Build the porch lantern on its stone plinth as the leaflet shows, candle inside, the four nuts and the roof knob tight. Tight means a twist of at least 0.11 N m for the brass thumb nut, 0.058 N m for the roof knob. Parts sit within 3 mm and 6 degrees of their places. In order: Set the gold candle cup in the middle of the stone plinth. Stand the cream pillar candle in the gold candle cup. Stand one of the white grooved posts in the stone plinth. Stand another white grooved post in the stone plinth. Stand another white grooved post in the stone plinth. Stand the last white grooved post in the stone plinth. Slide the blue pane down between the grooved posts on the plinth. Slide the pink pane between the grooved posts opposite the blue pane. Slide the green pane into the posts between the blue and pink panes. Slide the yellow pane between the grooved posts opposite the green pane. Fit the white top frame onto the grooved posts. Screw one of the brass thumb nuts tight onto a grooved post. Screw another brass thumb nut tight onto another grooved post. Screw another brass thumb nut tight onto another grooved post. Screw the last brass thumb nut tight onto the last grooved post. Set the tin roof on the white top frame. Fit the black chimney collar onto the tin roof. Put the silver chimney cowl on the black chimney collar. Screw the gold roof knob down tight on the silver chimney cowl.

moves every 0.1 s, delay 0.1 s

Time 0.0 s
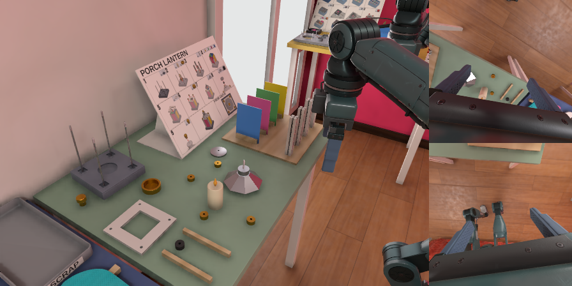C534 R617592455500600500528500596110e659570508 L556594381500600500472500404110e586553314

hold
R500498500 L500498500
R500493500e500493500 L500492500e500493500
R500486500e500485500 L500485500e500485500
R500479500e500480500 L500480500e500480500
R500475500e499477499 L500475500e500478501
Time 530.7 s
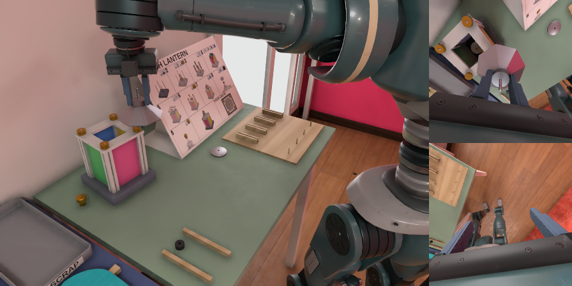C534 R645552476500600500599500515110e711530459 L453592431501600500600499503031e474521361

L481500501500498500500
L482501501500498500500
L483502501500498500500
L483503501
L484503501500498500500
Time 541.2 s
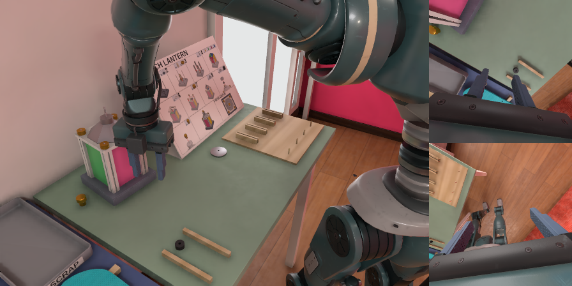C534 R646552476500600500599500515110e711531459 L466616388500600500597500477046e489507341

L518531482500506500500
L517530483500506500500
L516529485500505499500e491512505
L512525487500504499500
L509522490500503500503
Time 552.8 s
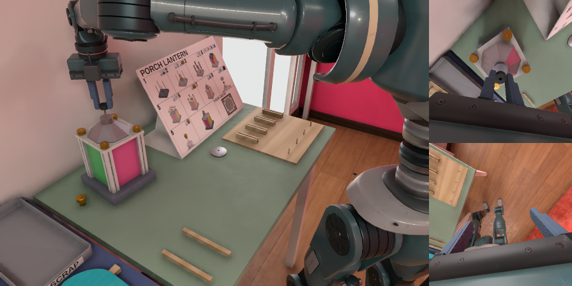C534 R646552476500600500599500515110e711530459 L432596432500600500600500508020e471524370

L500504501
L500504500
L500504500
L500505500
L499505499
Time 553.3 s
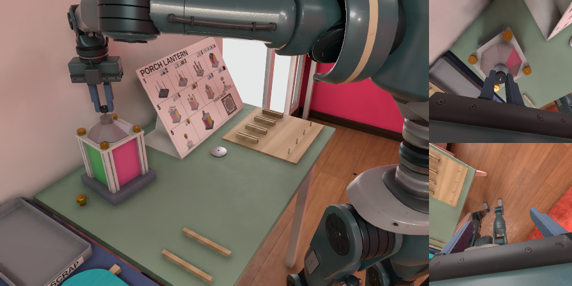C534 R646552476500600500599500515110e711530459 L432598432500600500600500508020e471525371

L499504499
L500503500
L501503500
L501503500
L500503500
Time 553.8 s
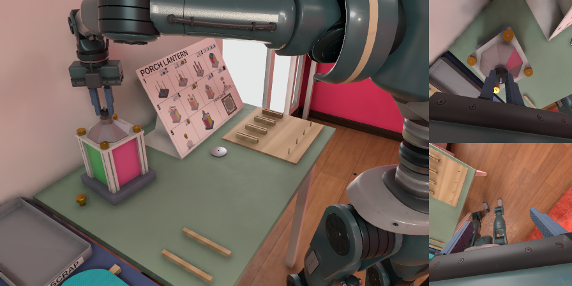C534 R646552476500600500599500515110e711530459 L432600432500600500600500508020e471526371

L500502501
L500502501
hold
L500501500
L501501500
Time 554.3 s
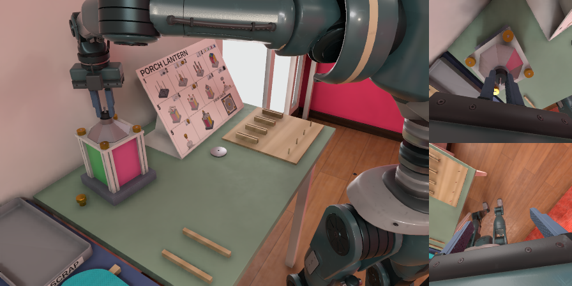C534 R646552476500600500599500515110e711530459 L432601432500600500600500508020e471526371

L501502500
hold
hold
L499502500
L499502500500500499516
hold
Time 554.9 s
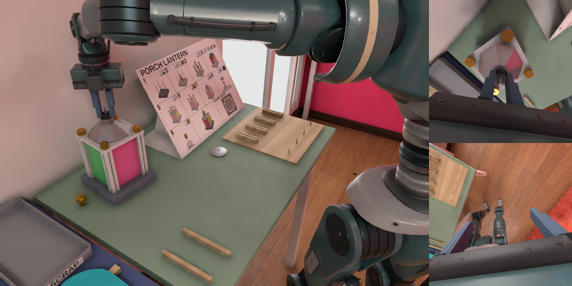C534 R646552476500600500599500515110e711530459 L432602432500600500600500508020e471526371

hold
hold
hold
hold
L500496500
L500493500
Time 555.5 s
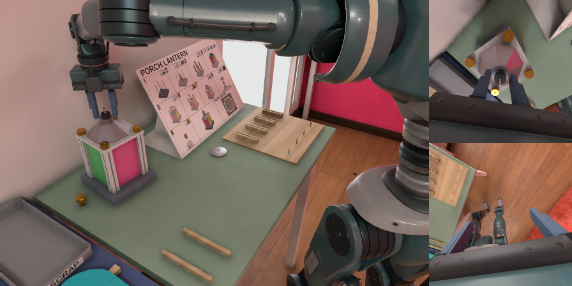C534 R646552476500600500599500515110e711530459 L432602432501600500600499508036e471527372

L500489500
L500488500
L501487500
L504488500500500500507
L515488503500501500500e502495494
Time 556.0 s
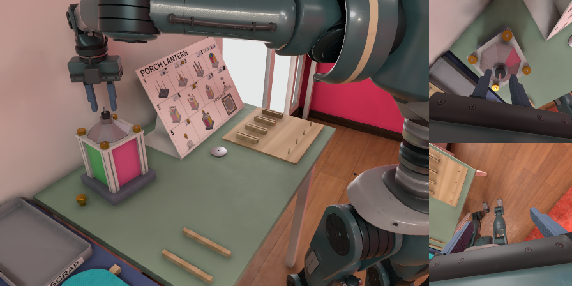C534 R646552476500600500599500515110e711530459 L432596432500600500600500508036e471525370

L527488507500503500512
L535490511500504500500
L537493512500503500504
L536499512500503500500
L533504512500503500504
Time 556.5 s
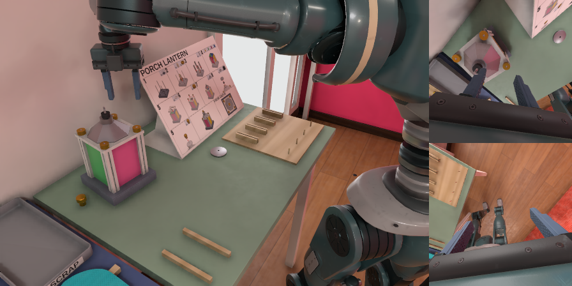C534 R646552476500600500599500515110e711530459 L447591436500600500600500503055e472521367

L532509512500503499500
L532513512500504499504
L532516513500504500500
L531518514500503500503
L530521514500503499500
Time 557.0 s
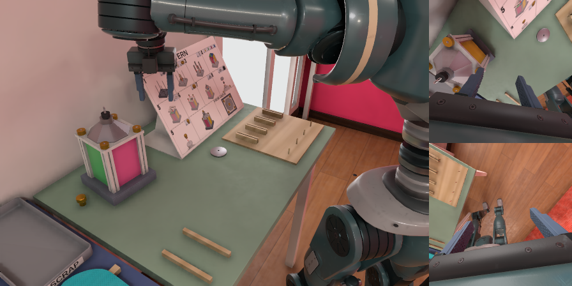C534 R646552476500600500599500515110e711530459 L465596443500600500600500497063e471524370

L528523514500503499503
L527523514500503500500
L526523514500503500500
L525522514500503500500
L524523515500503500503
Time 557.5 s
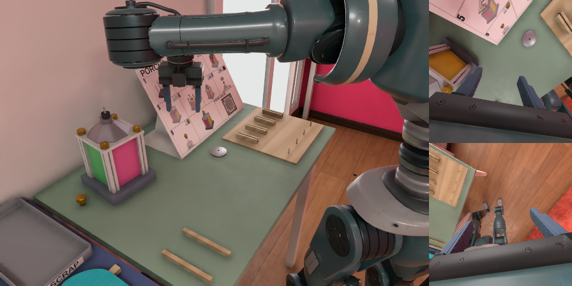C534 R645552476500600500599500515110e711530459 L481609451500600500600500491069e470538378

L524525516500503500500
L524527516500503500500
L523529516500503500500e507526520
L521529516501503500500
L519528515501503500500
